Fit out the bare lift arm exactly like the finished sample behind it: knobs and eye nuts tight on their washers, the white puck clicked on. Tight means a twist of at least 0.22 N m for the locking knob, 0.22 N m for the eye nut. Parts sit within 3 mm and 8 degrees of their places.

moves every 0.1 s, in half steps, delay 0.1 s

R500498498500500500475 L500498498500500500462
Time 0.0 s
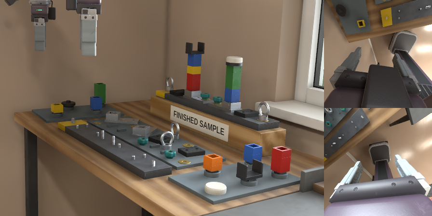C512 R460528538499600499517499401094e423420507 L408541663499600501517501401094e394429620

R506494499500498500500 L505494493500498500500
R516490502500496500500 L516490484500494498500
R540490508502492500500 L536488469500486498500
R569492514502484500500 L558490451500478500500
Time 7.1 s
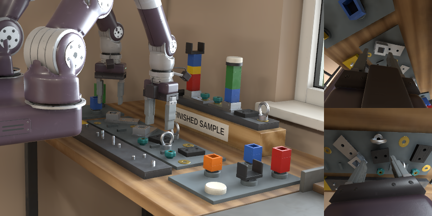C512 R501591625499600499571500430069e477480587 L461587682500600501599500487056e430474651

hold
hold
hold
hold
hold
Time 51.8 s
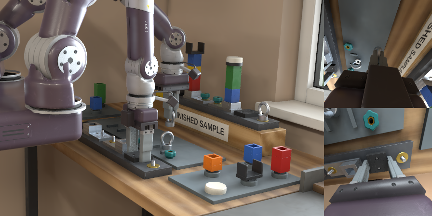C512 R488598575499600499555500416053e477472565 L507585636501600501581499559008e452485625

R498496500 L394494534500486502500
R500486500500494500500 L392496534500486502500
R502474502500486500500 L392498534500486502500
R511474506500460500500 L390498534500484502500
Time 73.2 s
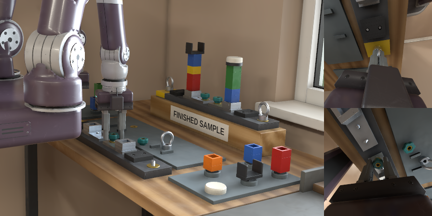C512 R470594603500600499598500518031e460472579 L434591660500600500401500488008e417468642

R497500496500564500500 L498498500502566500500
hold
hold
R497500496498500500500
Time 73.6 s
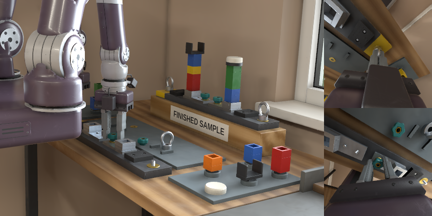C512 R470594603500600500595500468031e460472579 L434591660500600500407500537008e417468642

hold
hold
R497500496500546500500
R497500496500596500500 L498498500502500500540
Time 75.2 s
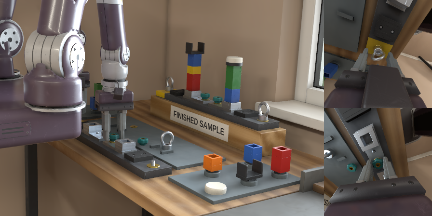C512 R470594603500600499404499471031e460472579 L434591660500600501433501426056e417468642

R498500500500502500511 L500498498500388500500
L500498498500390500500
R500498498 L498498498500388500500
R500498498502492500500 L500498498500390500500
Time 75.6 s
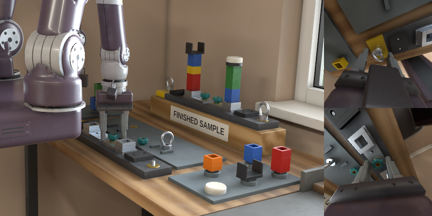C512 R469594603500600499402499480045e460472579 L434591660500600501512501401056e417468642

R500498498502452500500 L500498498500388500500
R500498498500408500507 L500498498500388500500
R500498498500390500500 L500498498500388498500
R498498498500388500500 L500498498500390498500
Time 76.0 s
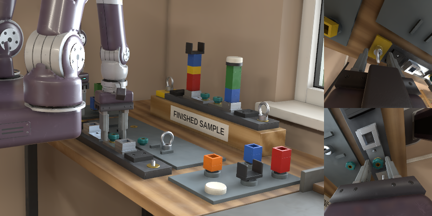C512 R470594603500600499416499446042e460472579 L434591660500600501583501444056e417468642

R498498498500388500500 L500498498500390500500
R500500498500388500500 L500500498500390500500
R500500498500388500500 L500500498500390500500
R500498498500388500500 L500498498500388500500e495502495
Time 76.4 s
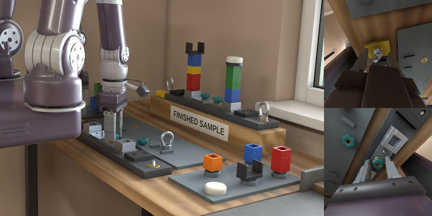C512 R469594603500600499486499401042e460472579 L434591660500600501597500526056e417468642

R500498498500388500500e503498504 L500496498502388500500e495502493
R499498496500386500500 L498498498502388500500
R500500498500386500500 L498498498500390500500
R500500498500388500500 L500498498500390498500
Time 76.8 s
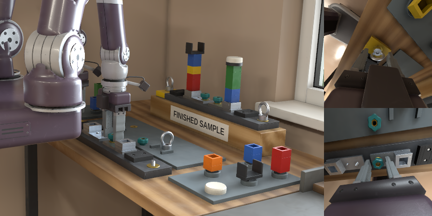C512 R470594603500600500567500426042e460472579 L434591660500600501543499590056e417468641

R500498498500388498500 L500498498500388498500
R500498498500386498500 L500500498500396500460
R498498498500386500500 L500498498500438500460
R500498498500388500500 L500498498500480500460
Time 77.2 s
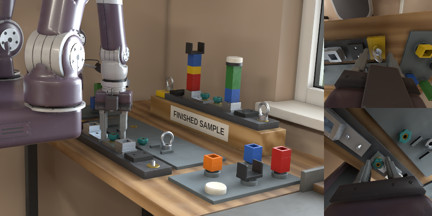C512 R470594603500600499600500504042e460472579 L434591660500600500462500592042e417468641

R500500498500388500500 L500498500502498500492
R498500498500388500500 L500498500502502500488
R500498498500386498500 L500498500500502500500
R500498500500386498500 L500498500500502500500
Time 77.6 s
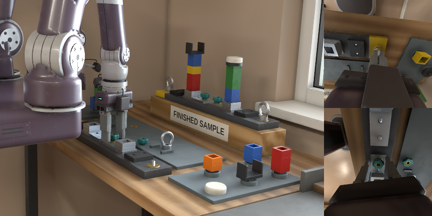C512 R469594603499600499562501579042e460472579 L434591660500600501454499589008e417468641

R500500500500388500500
R500500498500388500500 L500498500500510500500
R500498498500388500500 L500498500500548500500
R498498498500394500493 L500498500500588500500
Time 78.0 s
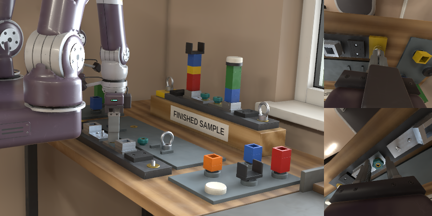C512 R470594603500600499479501598042e460472579 L434591660500600501457500590008e417468641

R500498498500436500500 L500498500500606500500
R500498498502480500464 L500498500500612500500
L500498500500612500500
L500498500500614500500
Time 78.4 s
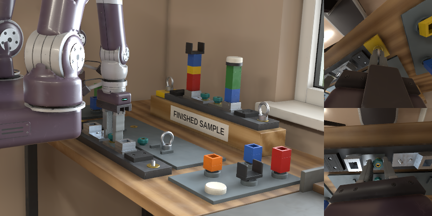C512 R469594603500600499434501575031e460472579 L434591660500600500529500596008e417468641

L500498500500614500500
R500500500500510500500 L500498500502612500500
R500500500500548500500 L500498500502612500500
R500500500500590500500 L500498500500614500500
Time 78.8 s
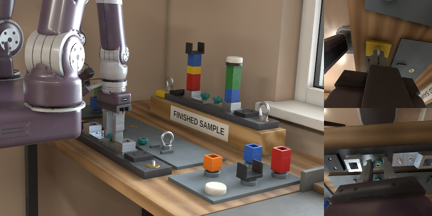C512 R469594603500600499437501578031e460472579 L434591660500600500591500541008e417468641

R500500498500608500500 L500498500500612500500
R500500498500612500500 L500498500500610500500
R500500498500614500500 L500498500500612500500
R500500498502612500500 L498498500502612500500
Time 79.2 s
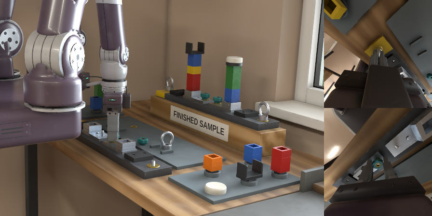C512 R469594603500600499508501600031e460472579 L434591660500600500590500457008e417468641

R500500498502612500500 L498498500502610500500
R500500498500614502500 L498498500502612500500
R499500496500614502500 L498498500502612500500
R499500496500612500500 L500498500500610500500
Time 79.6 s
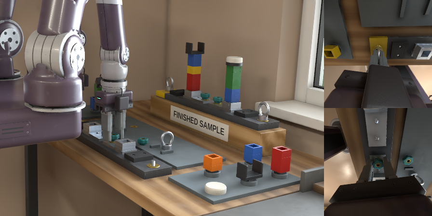C512 R469594603500600499582500557031e460472579 L434591660500600500526500403008e417468641

R499500496500612500500 L498498500500612500500
R499500496500612500500 L498498500502612500500
R497500496500614500500 L498498500502610500500
R497500496500614500500 L498498500500610500500
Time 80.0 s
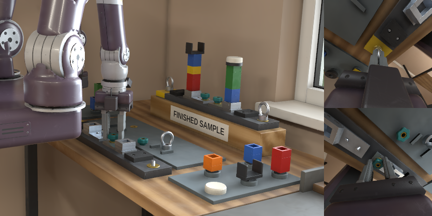C512 R470594603500600500597500475031e460472579 L434591660500600500443500418008e417468642

R497500496500612502500 L498498500500612500500
R497500496500612502500 L498498500500612500500
R497500496500614500500 L498498500500612500500
R497500496500614500500 L498498500500604500500
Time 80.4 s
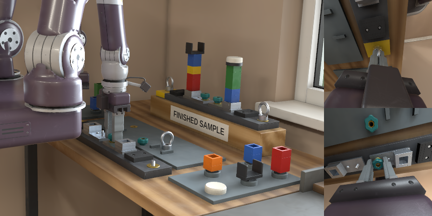C512 R470594603500600499543499410031e460472579 L434591660500600500401500489008e417468642

R498500498500612502500 L498498500500562500500
R496500499500612502500 L500498500500520500540
R498500498500614500500 L500498500500504500540
R498500498500614500500 L498500498500500500537
